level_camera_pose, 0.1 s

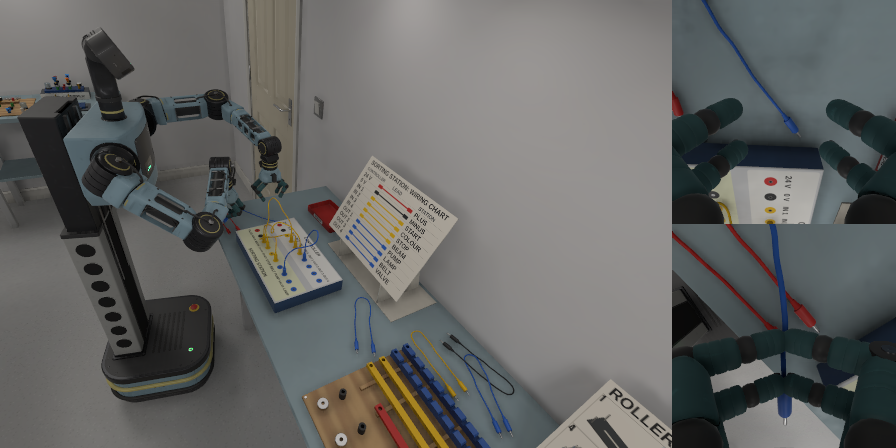R -339 798 1116, 5 100 4, 99 -4 -12, 0, tips 19 -5 109, 19 6 109, -19 6 108, -19 -6 108. L -200 761 1229, -1 100 0, 85 1 53, 57, tips 19 37 119, 19 -36 119, -19 -37 119, -19 36 119. Base. Camera 862, 5 58 81, 100 -9 0
R415699529505600504599496488000t500500500i500500500m500500500r500500500 L450690557499600500585501553057t500500500i500500500m500500500r500500500 B500500500

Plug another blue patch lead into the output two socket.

R412701530500600501599500485000t500513487i500480479m500483482r500518483 L452690555500600500585500553057
